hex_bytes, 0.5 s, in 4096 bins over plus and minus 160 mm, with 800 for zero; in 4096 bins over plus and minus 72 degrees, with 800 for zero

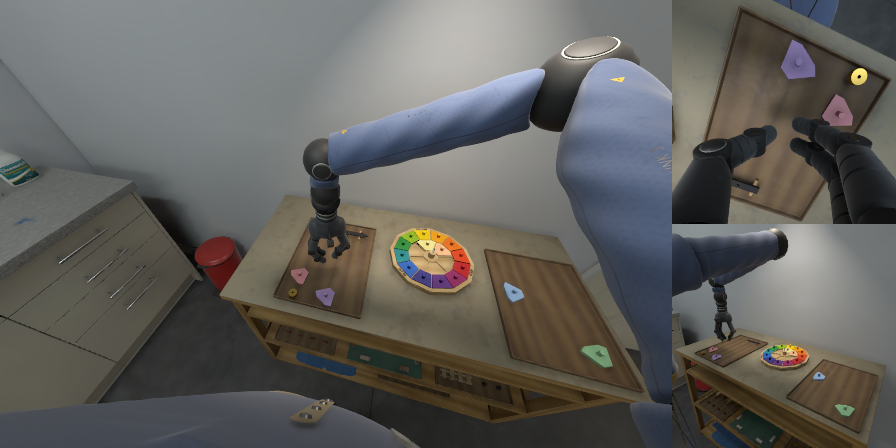R -26 606 466, 1 100 0, -100 1 -9, 18, tips 0 -21 176, 15 19 178, -15 19 178. Base. Camera 710, 0 70 71, 100 0 0

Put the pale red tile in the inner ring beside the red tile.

89EC5A8AB7FC8069DFE22800800800800800800800800800800800800
